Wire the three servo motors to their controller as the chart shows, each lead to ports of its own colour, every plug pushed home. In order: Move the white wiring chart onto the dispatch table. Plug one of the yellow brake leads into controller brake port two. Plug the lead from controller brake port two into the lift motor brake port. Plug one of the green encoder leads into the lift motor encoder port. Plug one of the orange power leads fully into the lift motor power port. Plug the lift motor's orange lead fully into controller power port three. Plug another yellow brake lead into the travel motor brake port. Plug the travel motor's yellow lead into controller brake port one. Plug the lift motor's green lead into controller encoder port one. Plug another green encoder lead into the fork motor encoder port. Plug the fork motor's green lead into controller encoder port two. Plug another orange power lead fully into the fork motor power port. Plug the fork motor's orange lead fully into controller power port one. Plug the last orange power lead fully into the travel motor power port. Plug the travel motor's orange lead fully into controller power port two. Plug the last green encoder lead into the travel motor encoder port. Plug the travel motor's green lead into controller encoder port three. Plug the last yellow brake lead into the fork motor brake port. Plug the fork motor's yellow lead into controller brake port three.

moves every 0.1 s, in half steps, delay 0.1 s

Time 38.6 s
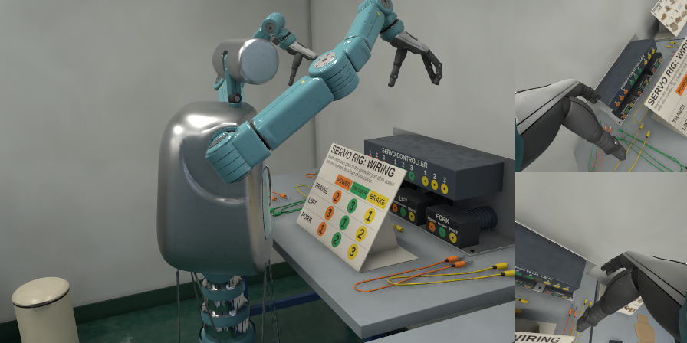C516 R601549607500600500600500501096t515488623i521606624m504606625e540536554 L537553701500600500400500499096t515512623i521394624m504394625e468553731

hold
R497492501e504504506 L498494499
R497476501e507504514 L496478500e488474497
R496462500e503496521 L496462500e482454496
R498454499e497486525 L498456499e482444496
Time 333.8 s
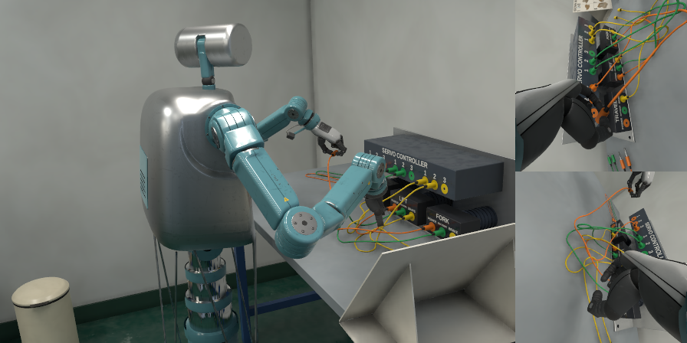C516 R574643589526597496517499599012t517528606i517566608m506543574e513617518 L560619700529587541418500557003t518467607i520442608m507455563e474607732

L515510497498536501500
L511520498500534500500i502510494
L509526499500532500500i502511494
L509530499500530500500t500491496i501509495
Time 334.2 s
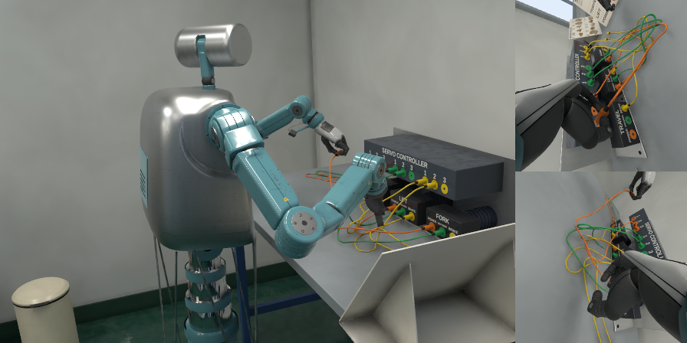C516 R574643589526597496517499599012t517528606i517566608m506543574e513617518 L563620699537587533434500575004t518467607i519442608m507455563e473605733

L513532501499530498500
L517532504499530498500
L522528507500528500500
L534520512500526500500
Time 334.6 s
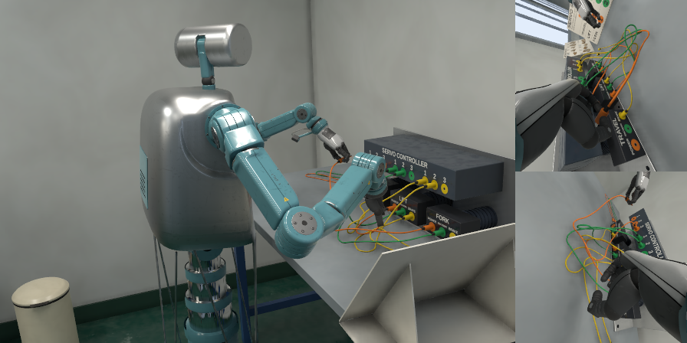C516 R574643589526597496517499599012t517528606i517566608m506543574e513617518 L566627699544587523453500588004t518467607i518442608m507455563e473605734

L546512516500522500500
L550504518500514500500
L547500517t501490495i502511494
L530500509
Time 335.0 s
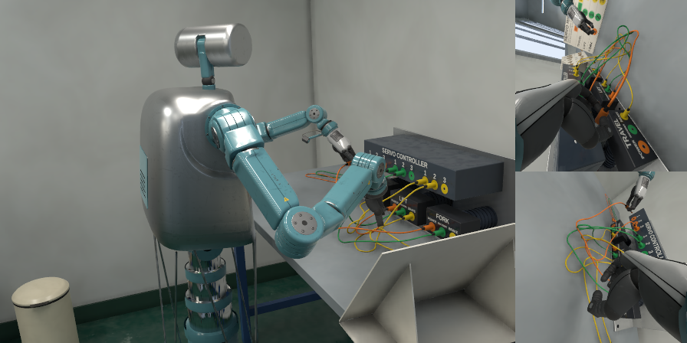C516 R574643589526597496517500599012t517528606i517566608m506543574e513617518 L575630702547587516467500594004t518467607i518442608m507455563e480603730

L511500502
hold
Lt500493496i502508495
Lt500496498i501505497
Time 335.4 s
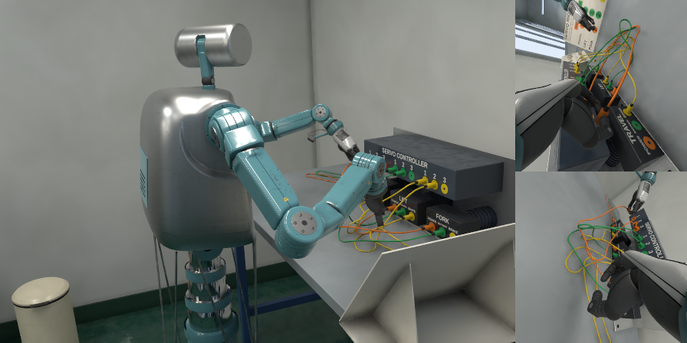C516 R574643589526597496517500599012t517528606i517566608m506543574e513617518 L579630703547587516467500594004t518467607i518442608m507455563e483602728

hold
L503500501499502506500
L508498502495506518500i501506497
L514496503492508524500
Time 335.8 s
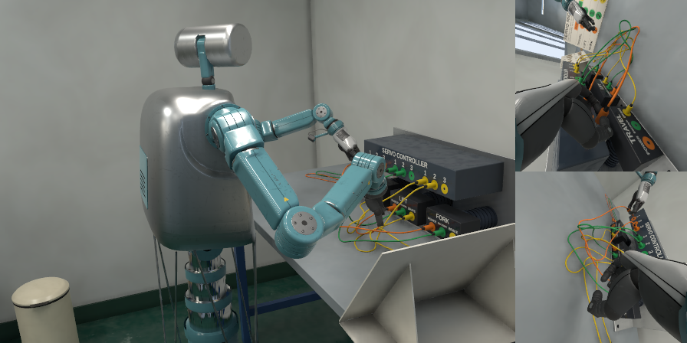C516 R574643589526597496517500599012t517528606i517566608m506543574e513617518 L579630703545588515468500595004t518467607i518442608m507455563e484602728

L514496503493508522500t499495497
L515498505495506515500
L516498506t500495497
L515500505499500503500i501507496
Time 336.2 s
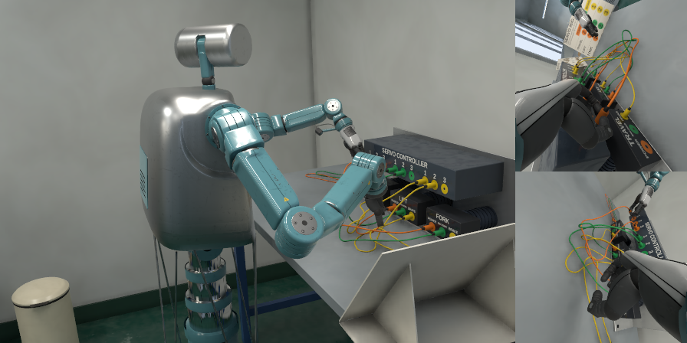C516 R574643589526597496517500599012t517528606i517566608m506543574e513617518 L582630704533594509473501596004t518467607i518442608m507455563e493595723

L508500502
hold
hold
L505500504500502500500t500494497i502508496
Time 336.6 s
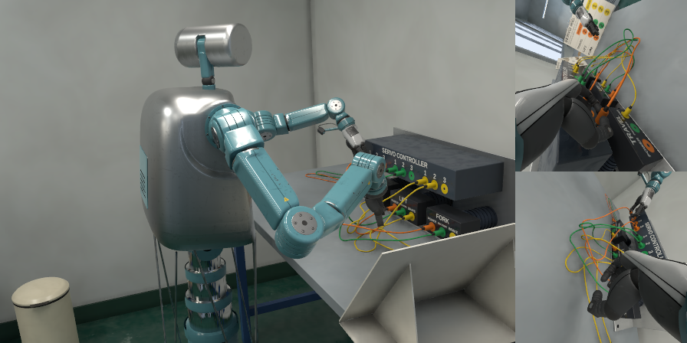C516 R574643589526597496517500599012t517528606i517566608m506543574e513617518 L583630704532594508473501596004t518467607i518442608m507455563e495594722

L510500505500504500500t500491495i502510494
L512498504500504500500
L513498506500504500500t500489494i502512493
L515498509502504499500t500487493i503513492
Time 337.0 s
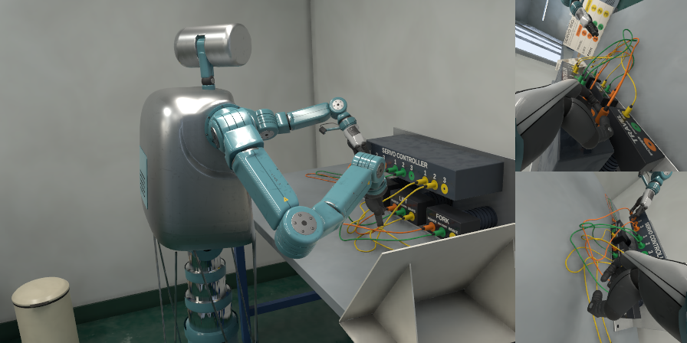C516 R574643589526597496517499599012t517528606i517566608m506543574e513617518 L585630705532594507475501597004t519467607i518442608m507455563e497592720

L514500507502504499500t499486492i503515491
L510498505t500484492i504516490
Lt500483491i504517489
hold
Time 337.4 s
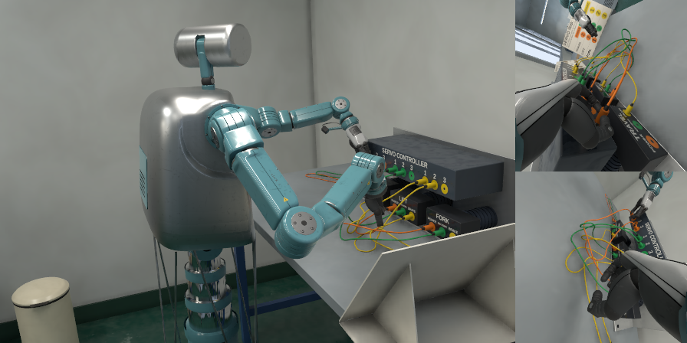C516 R574643589526597496517499599012t517528606i517566608m506543574e513617518 L586630705532594507478500598003t520467607i518442608m507455563e500590718

hold
L502500503t499491496i502509495
L501500502t499500500i500501500
L500500500t500501500i500499500
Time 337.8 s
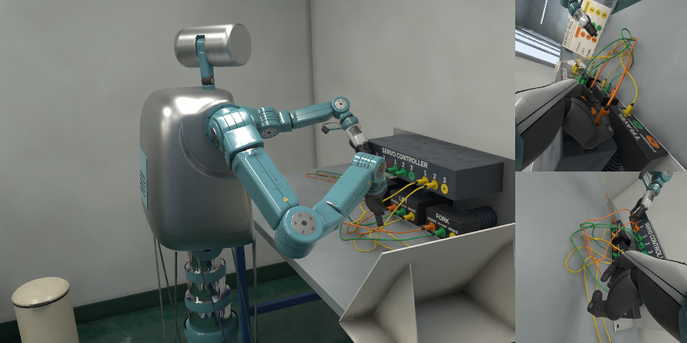C516 R574643589526597496517499599012t517528606i517566608m506543574e513617518 L586630705533594507478500597003t520467607i518442608m507455563e499590718

L498500501t500502500i499498500
L490502499502494492500t500503500i500498500
L481504496505488482500t500503500i500498499
L472504494506484477500i500497500
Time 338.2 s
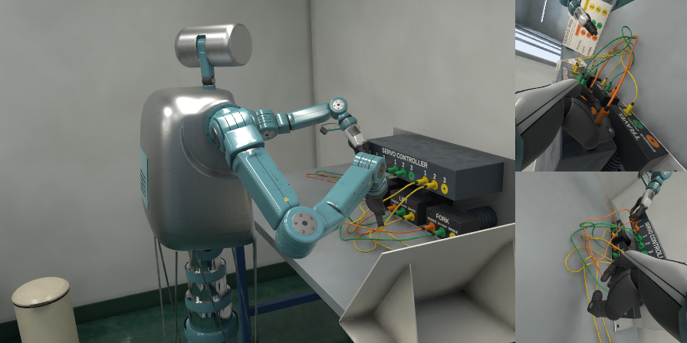C516 R574643589525597496517499599012t517528606i517566608m506543574e513617518 L585630705536593510475500597008t520470607i518439608m507455563e497592720

L474502493506486477500i500497500
L484502494505492485500
Lt499499500m500501504
L500502500499500498500m500502507
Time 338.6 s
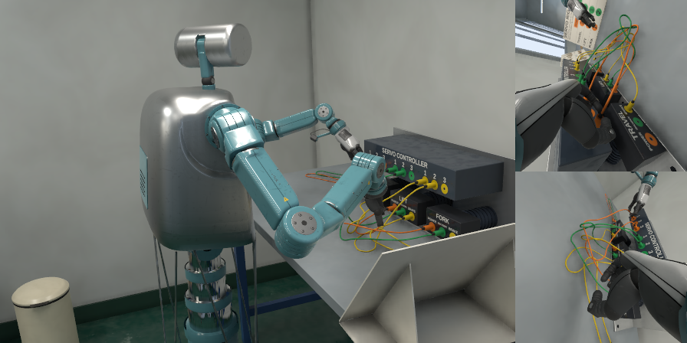C516 R574643589526597496517499599012t517528606i517566608m506543574e513617518 L581630704547586517467500594010t520471607i518436608m507456564e485601727

Lt498496499i500503499m499501510
Lt498495499i500506499
L500498500i500505500m500499504
Lt500497500i501505500
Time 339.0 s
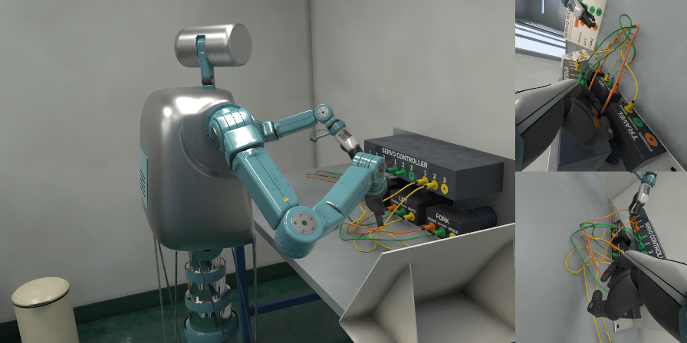C516 R574643589526597496517499599012t517528606i517566608m506543574e513617518 L581630704548586516467500594004t518467606i518440608m506457573e485602727

Li500505500
Lt500498500i500505500
Lt500498500i500499500
Lt500497500i500499500
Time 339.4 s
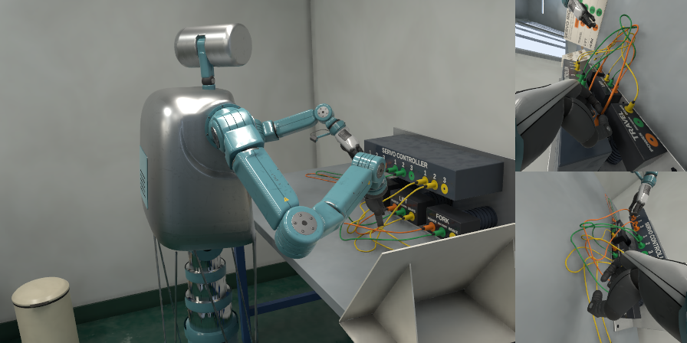C516 R574643589526597496517499599012t517528606i517566608m506543574e513617518 L581630704548586516467500594000t518464606i519444608m507456574e485601727

Lt500497500
Lt500497500
Lt500500499i500502499
Lt500497498i501505498m500500498
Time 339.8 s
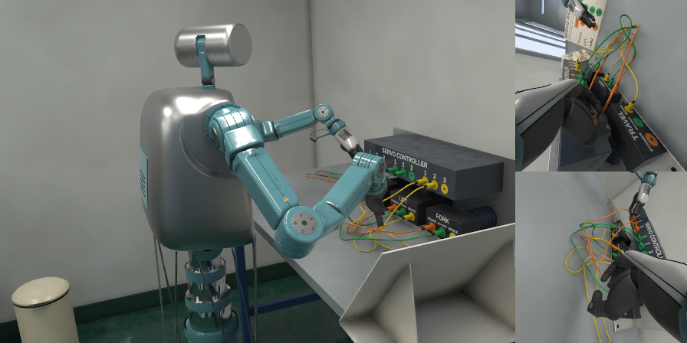C516 R574643589526597496517499599012t517528606i517566608m506543574e513617518 L581630704548586516467500594000t518462607i518443608m506456574e485601727

Lt501494496i502508496m500500497
Lt501494497m500500497
Lt500497498i500504498m500500497
L503500501m500500497
